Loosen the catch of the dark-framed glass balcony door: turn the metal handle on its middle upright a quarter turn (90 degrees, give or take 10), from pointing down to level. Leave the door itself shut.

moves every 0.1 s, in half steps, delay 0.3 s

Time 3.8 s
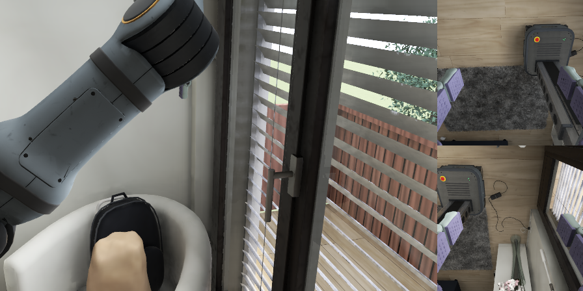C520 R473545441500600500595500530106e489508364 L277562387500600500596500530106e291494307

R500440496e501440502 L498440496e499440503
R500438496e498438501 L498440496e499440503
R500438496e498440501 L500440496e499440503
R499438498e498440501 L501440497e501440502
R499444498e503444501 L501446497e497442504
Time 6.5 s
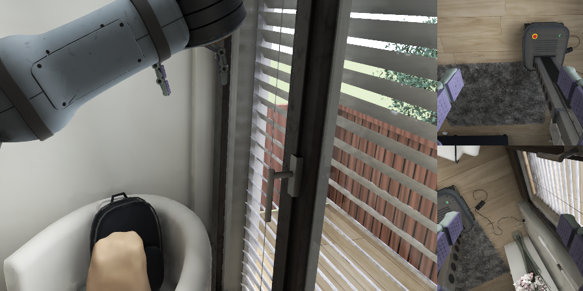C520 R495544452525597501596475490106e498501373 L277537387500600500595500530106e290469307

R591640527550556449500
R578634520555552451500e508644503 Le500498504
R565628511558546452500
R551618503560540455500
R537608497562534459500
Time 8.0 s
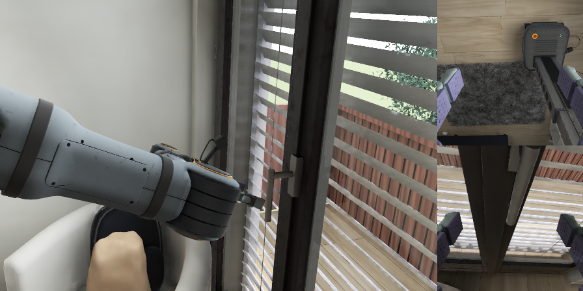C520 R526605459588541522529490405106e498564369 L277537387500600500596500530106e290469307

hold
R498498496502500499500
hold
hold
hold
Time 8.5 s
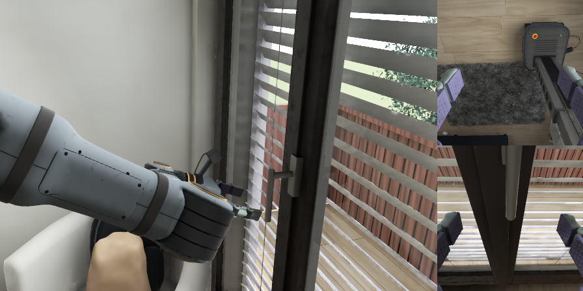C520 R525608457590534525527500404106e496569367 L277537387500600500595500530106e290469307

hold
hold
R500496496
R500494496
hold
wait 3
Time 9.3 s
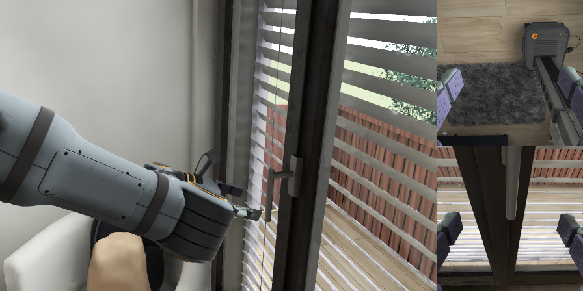C520 R525608457590534525527500404106e496569366 L277537387500600500595500530106e290469307

R519504501500500500460
R539510505500500500460
R557514509500500500460
R560516511500498500460
R551512512500498500460
R538508507500498500460
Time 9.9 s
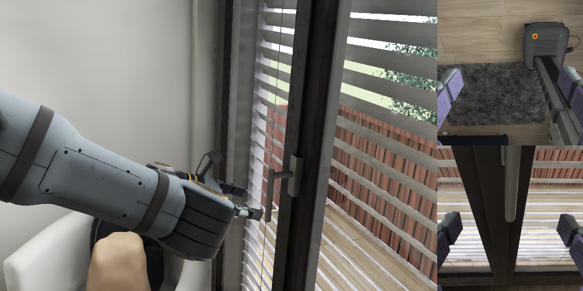C520 R526609457591534525527500404105e496568367 L277537387500600500595500530106e290469307

R522502504500500500460
R511500499500500500460
R504498495495500498460
R502498490489500497471
R504496482477500494500
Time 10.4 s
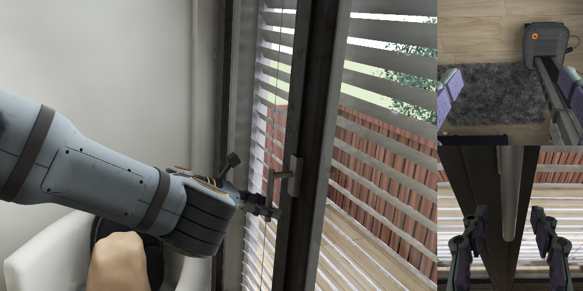C520 R536611459590534526527499404043e496568368 L277537387500600500595500530106e290469307

R507494474466500491500
R508492469455500487500
R509490466450500486500
R508488464448500487500
R508486464447500485500
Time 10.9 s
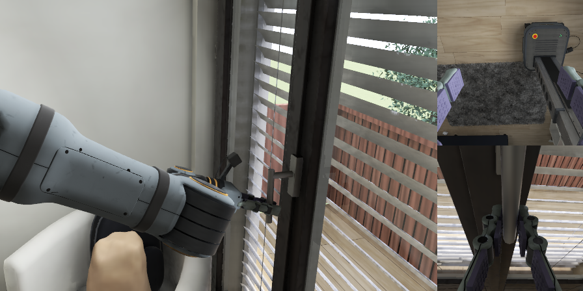C520 R536611459591534524528494404015e496568368 L277537387500600500595500530106e290469307

R508484464447500485500
R509482466447500485500
R509478466447502485500
R508476469447502485500
R508474469447502485500
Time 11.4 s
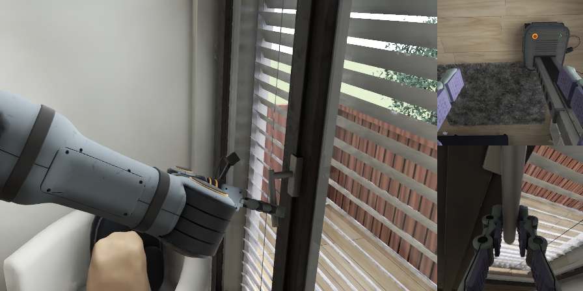C520 R538610452594531513526460412014e496568368 L277537387500600500596500530106e290469307

R508472469447502485500
R508470471447502485500
R507468474447502485500
R506466477447502485500
R505464479447502485500
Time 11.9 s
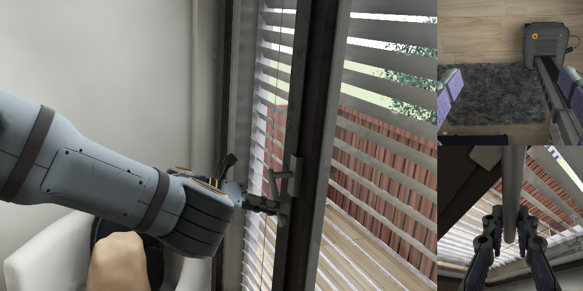C520 R540606447597525504520431430014e496568368 L277537387500600500595500530106e290469307

R504464482447500485500
R503464485448500487500
R502464486447500485500
R501464488447500485500
R500462491449500484500
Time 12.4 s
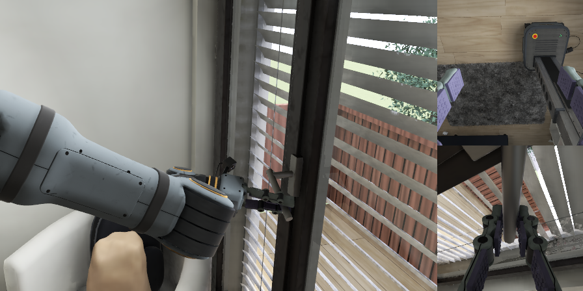C520 R541601443599515497512411456014e496569368 L277537387500600500596500530106e290469307

R499464494451500485500
R500468496458500488500
R499474498468502490500
R499482498478502493500
hold
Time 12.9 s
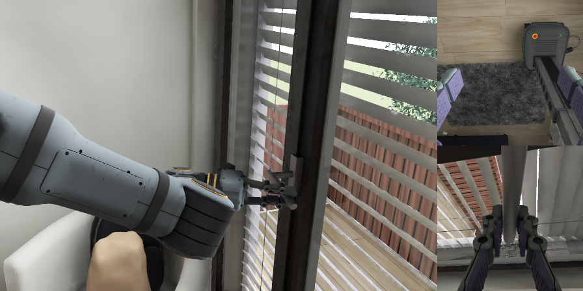C520 R542595441600505494504401487014e496569368 L277537387500600500596500530106e290469307

hold
hold
R497496499497500499500
hold
hold
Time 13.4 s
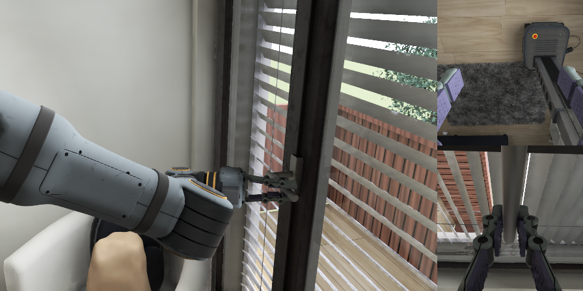C520 R542592441600500493500400500015e496569368 L277537387500600500595500530106e290469307

R496496500497500499540
R496496500497500499540
R495496498498500501540
R494498497500500500540
R485498497500500500540
R468498499500500500540
R438498503500500500540
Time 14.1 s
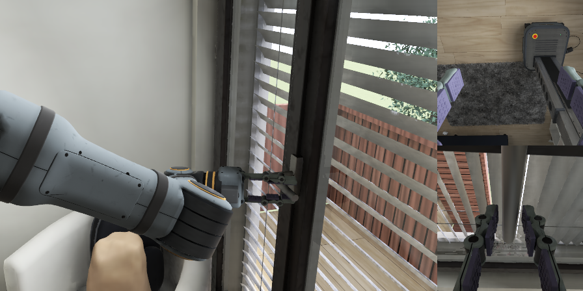C520 R541592442600499493499400502035e495569368 L277538387500600500595500530106e290469307

R409498507500500500530
R385498508
R371498509
R377498506
R394498504
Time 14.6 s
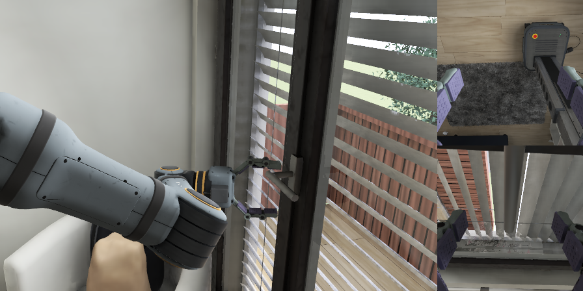C520 R536592442600500493500400502097e492574368 L277537387500600500596500530106e290469307

R427496502
R459496499
R483498498
hold
hold
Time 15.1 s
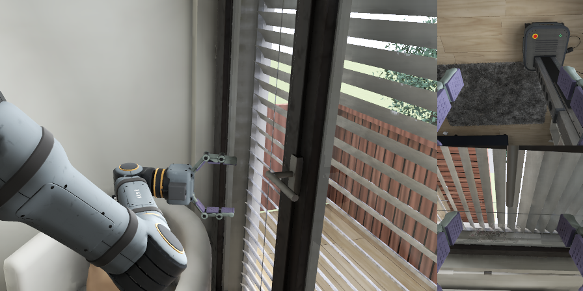C520 R513592444600500493500400502106e479588369 L277538387500600500596500530106e290469307

hold
hold
hold
hold
hold
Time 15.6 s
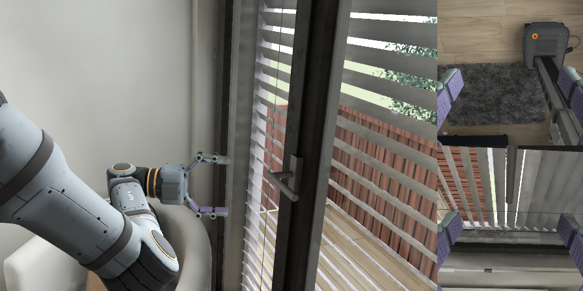C520 R511592444600500493500400502106e477589369 L277537387500600500595500530106e290469307

hold
hold
hold
hold
hold
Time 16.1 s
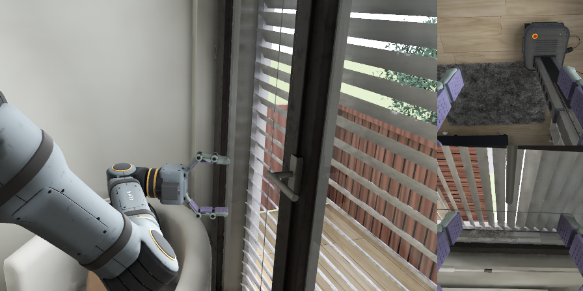C520 R511592444600500493500400502106e477589369 L277537387500600500595500530106e290469307

hold
hold
hold
hold
hold
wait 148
done
